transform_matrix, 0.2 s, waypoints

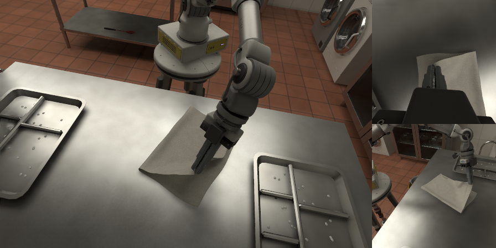R 595 -407 101, 5 -44 -90, -97 -23 6, 2. Camera 779 -623 577, -49 43 -76, 57 82 9
matrix: 0.231 -0.972 0.048 0.595 -0.871 -0.228 -0.435 -0.407 0.434 0.059 -0.899 0.101; gripper: 0.002

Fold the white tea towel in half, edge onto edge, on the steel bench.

matrix: 0.357 -0.929 0.093 0.616 -0.806 -0.357 -0.472 -0.416 0.472 0.093 -0.876 0.079; gripper: 0.000
